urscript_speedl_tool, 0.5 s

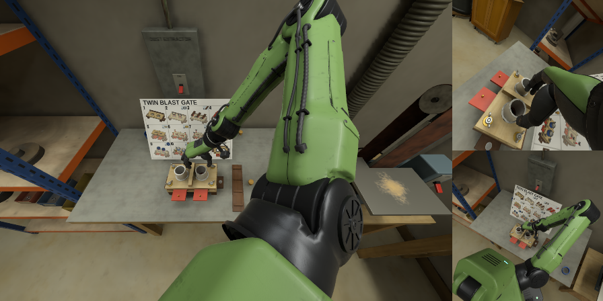R -107 508 331, -1 100 2, -100 -1 -1, 59, tips 15 10 124, 23 84 126, 6 84 126, -10 41 66. Base. Head -49 52. Camera 662, 0 78 62, 100 0 0

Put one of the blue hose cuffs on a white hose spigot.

speedl(in_tool([-0.002, 0.000, -0.104, 0.00, 0.00, 0.00]), a=5)
rq_move(99)
set_thumb([0.000, 0.000, 0.000])
set_index([0.000, 0.000, 0.000])
set_middle([0.000, 0.000, 0.000])
set_ring([0.000, 0.000, 0.000])
set_base([0.000, 0.000, 0.000])
set_head([0.00, 0.00])
